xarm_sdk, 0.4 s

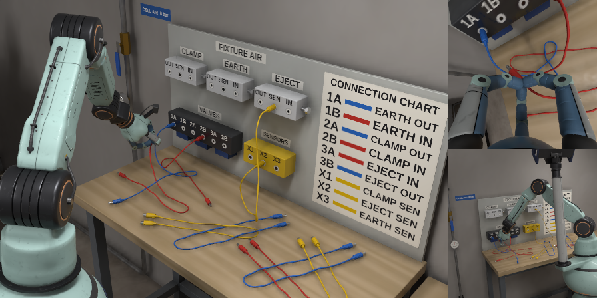R 540 345 124, 67 3 -74, -61 -55 -57, 1, tips 0 -7 130, 8 4 133, -9 3 132. Base. Camera -397 -860 880, 64 61 -46, 69 -72 0
arm.set_servo_cartesian([540.0, 345.2, 123.6, -142.4, -20.3, -63.1])
arm.set_gripper_position(7)
arm.move_thumb(0.0, -7.2, 129.8)
arm.move_index(8.4, 3.5, 132.5)
arm.move_middle(-8.8, 3.4, 132.3)
base.move(0.0, 0.0, 0.0)

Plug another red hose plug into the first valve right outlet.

arm.set_servo_cartesian([586.3, 340.9, 131.5, -135.1, -16.2, -89.2])
arm.set_gripper_position(0)
arm.move_thumb(0.0, -5.3, 129.1)
arm.move_index(-1.5, -0.6, 125.2)
arm.move_middle(1.0, -0.6, 125.1)
